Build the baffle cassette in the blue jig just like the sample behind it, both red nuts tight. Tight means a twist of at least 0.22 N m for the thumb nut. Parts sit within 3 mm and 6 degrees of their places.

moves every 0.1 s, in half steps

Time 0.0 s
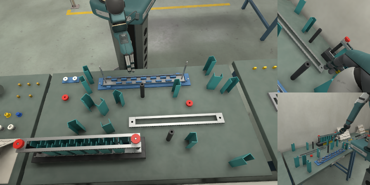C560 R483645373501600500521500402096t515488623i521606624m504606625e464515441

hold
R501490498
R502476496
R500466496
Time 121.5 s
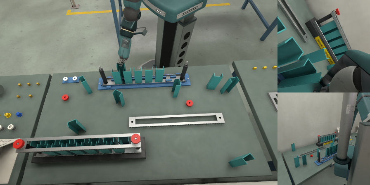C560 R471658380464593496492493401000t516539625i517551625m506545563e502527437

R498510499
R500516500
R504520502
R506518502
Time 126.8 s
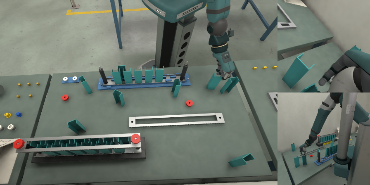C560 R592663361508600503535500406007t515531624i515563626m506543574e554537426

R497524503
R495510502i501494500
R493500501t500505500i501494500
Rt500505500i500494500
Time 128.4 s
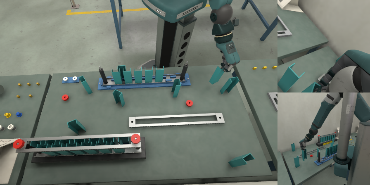C560 R591647361508600502535499406000t514540625i516553626m507543569e548527436

R500418500
R500440500
R500468500
hold
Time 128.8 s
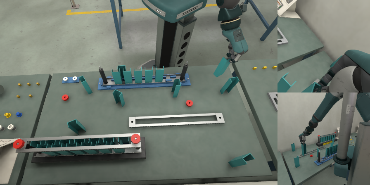C560 R591635361508600502535499406000t514540625i516553626m507543569e545522443

hold
hold
R493482501500502500500t502509497i501492497m500501498
R483464504500504500500t503510497i502491497m500500497
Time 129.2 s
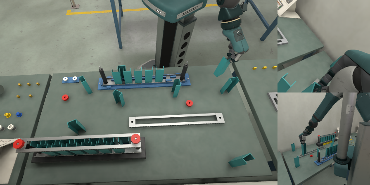C560 R591634361508600502535500406000t514540625i516553626m507543569e544522444

R464456509500506500500m500500497
R443462511500510500500m500500497
R419476516502516501500t502509497m500501498
R401486519502520501500m500501498
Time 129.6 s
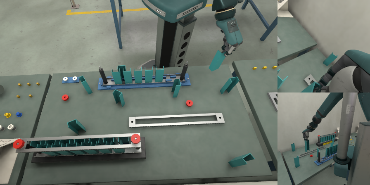C560 R583626363508600502529499404000t515541625i517553626m507544565e538517451

R391494521500522500500
R387498520500524500500
R385500521502524501500
R386500519502524501500
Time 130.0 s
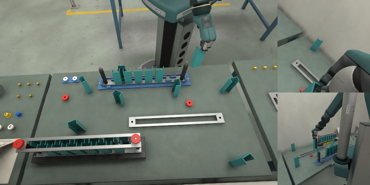C560 R561625367509600501514500401000t515541625i517553626m507545564e531514459

R390502519500524500500
R397508517500524500500
R416518514500520500500
R437528510501514503500
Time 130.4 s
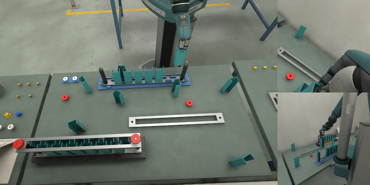C560 R541626371510600500497500400000t515541625i517553626m507545564e527513463

R461542505501508503500
R480556502
R489572500
R496582500
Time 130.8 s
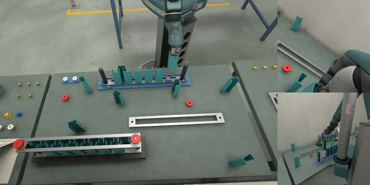C560 R535638372509600500492500400000t515541625i517553626m507545564e527515454

R497588501
R500584500
R500570500
R499552502
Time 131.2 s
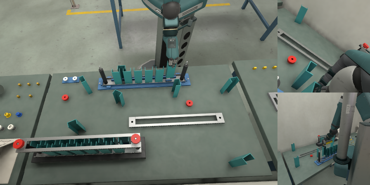C560 R534655372509600500492501400000t515541625i517553626m507545564e527523438

R499528502
Rt503509497
hold
hold
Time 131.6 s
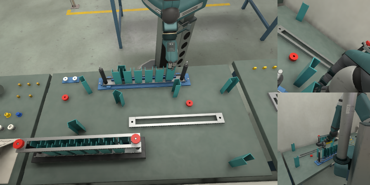C560 R534658372509600499492500400000t516541625i517553626m507545564e527525435

hold
R496498498499502497500
R495498496499504497500
hold
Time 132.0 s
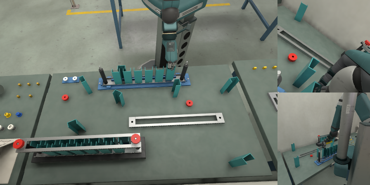C560 R534658372509600499490500400000t516541625i517553626m507545564e527525435

R498502499
R498510499
R500516500
R504518502
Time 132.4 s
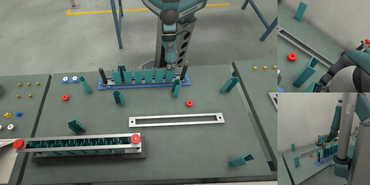C560 R534660371510600499490500401000t516541625i517553626m507545564e527526433

R507518503
R505514504
R502512505
R500508504
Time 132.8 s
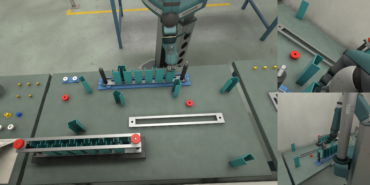C560 R535663372510600499490500400000t516541625i517553626m507545564e528528430

hold
hold
Rt502507498i500493498
Rt501502499i500498499
Rt500499500i500501500
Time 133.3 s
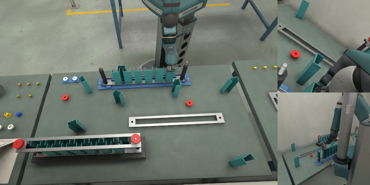C560 R535664372510599499490500400000t516540625i517553626m507545564e528528430

Rt500497500i500505501
Rt501496500i500507501
Rt500493499i499510499m500499505
Rt500495500i498510499m500500506
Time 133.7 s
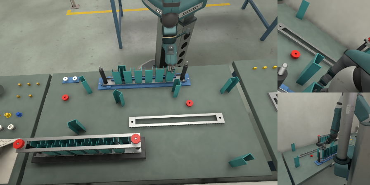C560 R535664372510599499490500400000t516535625i517557627m507544564e528528430

Rt499498500i498505499m500500506
Ri499502500m500501504
Ri500499500
Rm500500502
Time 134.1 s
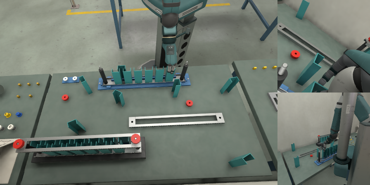C560 R535664372510599499490500400005t515533625i516561626m507545571e528528430

Rm500500502
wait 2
R500476500t500498500i499502500m500499501
R498454499
R485454494501500503500i500501500
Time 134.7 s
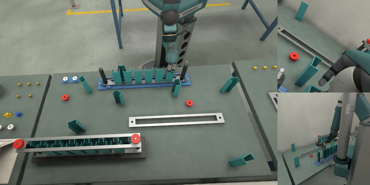C560 R535659372510600499490500400006t515532625i515562626m507544574e527525434

R469470485500502504500m500500501
R445486466500504506500
R424494455500504511500
R408498450501504513500
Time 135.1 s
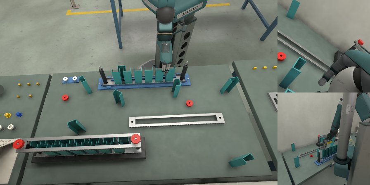C560 R525655366505600499488499401007t515531625i516562626m507544574e524524435

R401500447501504513500
R399500446499504513500
R399500446498502514500
R399500446498500514500
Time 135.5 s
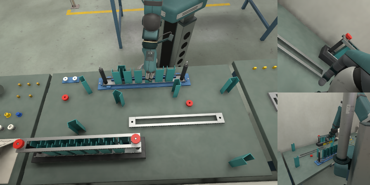C560 R505655355496600499486498401007t515531625i516562626m507544574e516528431

R397500446500500515500
R399500446500500515500
R401500447498498514500
R401500447498498514500
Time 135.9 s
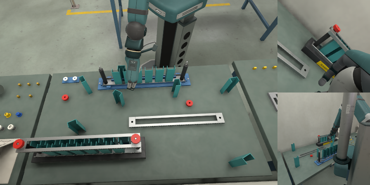C560 R484655343486599499487497401007t515531625i516562626m507544574e508534425

R398500448500496515500
R399500446500496515500
R403500448497496516500
R403500448497494516500
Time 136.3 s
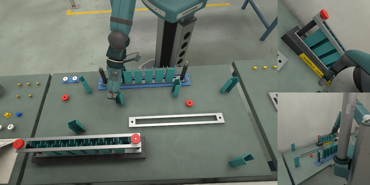C560 R464655332476597499490496401007t515531625i516562626m507544574e500543420

R403500448499494517500
R403500446499494519500
R403502446497494518500
R403502446499492519500
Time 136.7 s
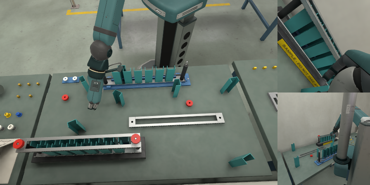C560 R444655321464593497495495400007t515531625i516562626m507544574e492554415

R404502449498492521500
R410502451496492520500
R421504456497494518500
R446512468496494514500
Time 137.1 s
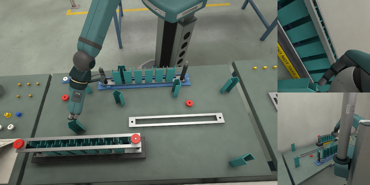C560 R425656311453588494500494400007t515531625i516562626m507544574e485570411

R468520482498496510500
R488516493
R497506497
hold
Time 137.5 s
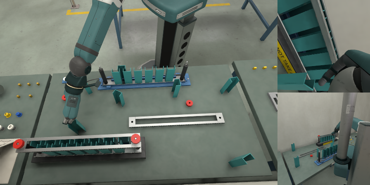C560 R420659308449586493503493400007t515531625i516562626m507544574e484576410

hold
R501518498
R502534496
R501544498
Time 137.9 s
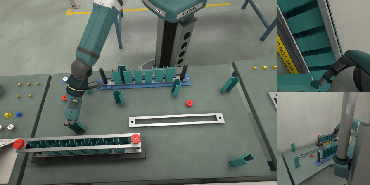C560 R420662308449586493503493400007t515531625i516562626m507544574e483579409

R501538498
R501526503
hold
hold
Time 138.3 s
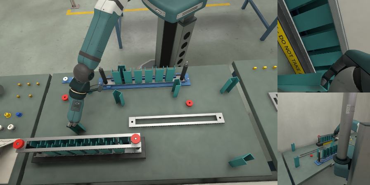C560 R421667308449586493503493400007t515531625i516562626m507544574e483583408

Rt500506500i500495500
hold
Rt500507500i500494500
R500500500t501506500i501494500
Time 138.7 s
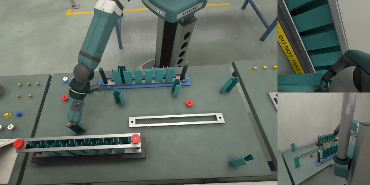C560 R421667308449586493503493400000t515537625i516557626m507544574e483583408

Rt500506500i501494500
Rt500503499
Rt501505498i501495498m500500498
Rt501505498m500500497
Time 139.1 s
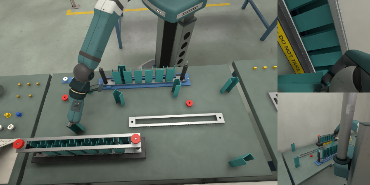C560 R421667308449586493503493400000t515540625i517554626m507544574e483583408

R500500500t501508498i501494498
Rm500500497
Rt500506499m500500497
hold
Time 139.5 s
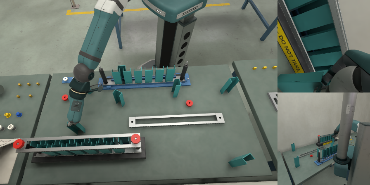C560 R421667308449586493503493400000t515541625i516554626m507544569e483583408

hold
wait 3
R500496500
R500476500
R500450500
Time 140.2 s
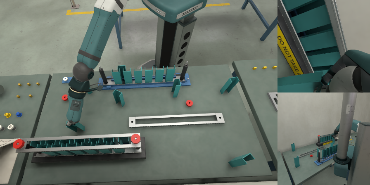C560 R421664308449586493503493400000t515541625i516554626m507544569e483582409

R500420500
R499402502
R499394502
R500400500
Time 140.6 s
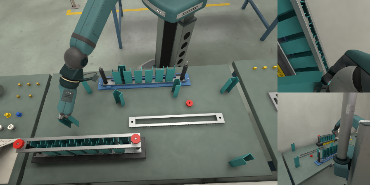C560 R421645308449586492503493400000t515541625i516554626m507544569e485570411

R500418500
R500440500
R499468502
R499488502
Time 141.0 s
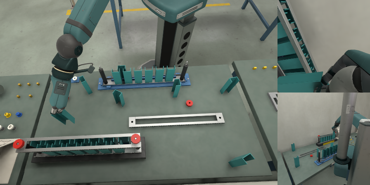C560 R421635308449586493503493400000t515541625i516554626m507544569e486563413

hold
hold
R503482503t501507498i501492497m500500499
R505466509t501509497i501490497m500500497
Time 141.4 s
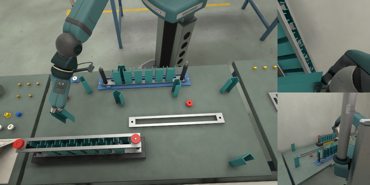C560 R421633308449586493503493400000t515541625i516554626m507544569e486563414

R510464517
R514478528m500500497
R523492544m500501497
R531498561500502500500
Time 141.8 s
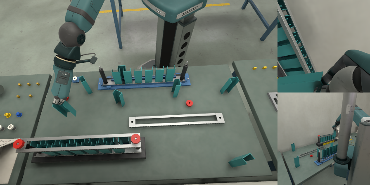C560 R425629315449586493503493400000t515541625i516554626m507545565e488553418

R541498578
R547498589501502498500
R551500595501502498500
R552502598501502498500
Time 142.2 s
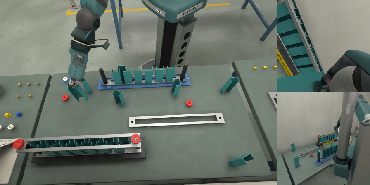C560 R434628333449586492501492400000t515541625i516554626m507545564e494537428

R551500600501502498500
R549500599
R549500599501502498500
R549502599502504496500
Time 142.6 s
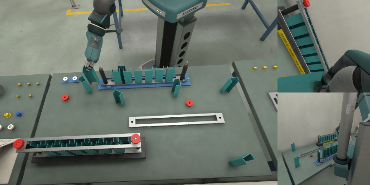C560 R444628351449586492500491400000t515541625i516554626m507545564e501525440

R549500599
R547500594
R541500583501502498500
R532502568
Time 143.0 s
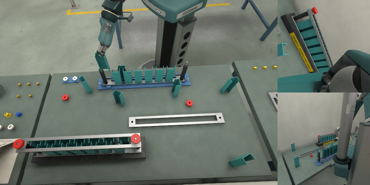C560 R455628372450587493498491400000t515541625i516554626m507545564e508518452

R521506548
R514512530
R506528516
R501548507
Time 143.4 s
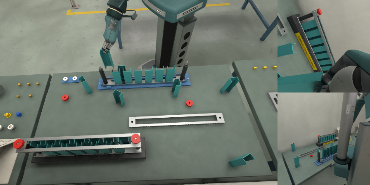C560 R458631377450587494498492400000t515541625i516554626m507545564e510517455

R499570502
R498584499500500500500
R500588500
R500584500
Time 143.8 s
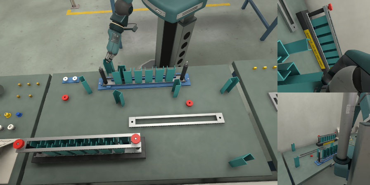C560 R457647377451587494498492400000t515541625i516554626m507545564e502524443

R500570500
R500550500
R502526501
R502510501
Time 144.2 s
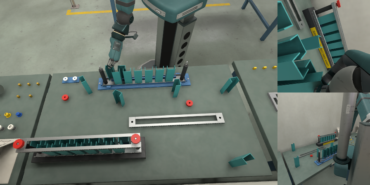C560 R457659377450587494498492400000t515541625i516554626m507545564e497530435

hold
hold
R502496501
R505496504
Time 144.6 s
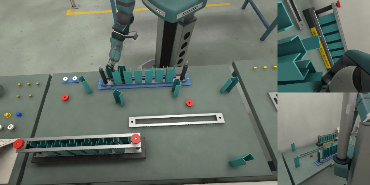C560 R458658377450587494498492400000t515541625i516554626m507545564e497531435

hold
R502502501
R500510500
R500516500
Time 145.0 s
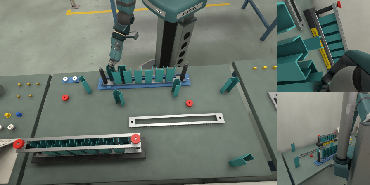C560 R458660378451587494498492400000t515541625i516554626m507545564e497531435

R499518502
R498516504
R500516511
R500514515500502500500
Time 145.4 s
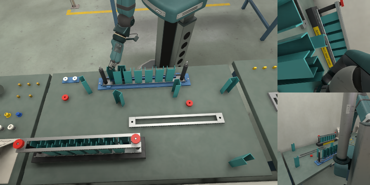C560 R458663379450587494497492400000t515541625i516554626m507545564e495533433

hold
R500504504
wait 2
R500502504t500506498i501492497
R501502507t500502499i500497499
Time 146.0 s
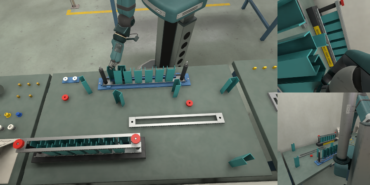C560 R458664380450587494497491400000t515541625i516554626m507545564e495534432

Rt500499500i500501500
Rt500497500i499503500
Rt500495500i499505500
Rt500491499i499509499m500501503
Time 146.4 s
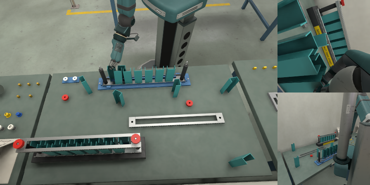C560 R458664381450587494497492400000t515538625i516557626m507545564e495534432

Rt500494500i499507499m500499506
Rt500497500i500505499m500499504
Ri500500499m500497505
R499494502i500498500m499499504
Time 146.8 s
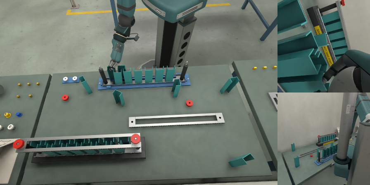C560 R458664381450587495497492400006t515533625i515563625m507544569e494534432

R499478502m499499504
R499458502
R500436500m500501502
R500424500i500499500
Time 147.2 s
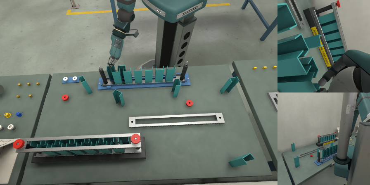C560 R458658381450587495497492400004t515533625i515562625m506543573e498528438

R500420500
R498426499
R498440499
R497458501
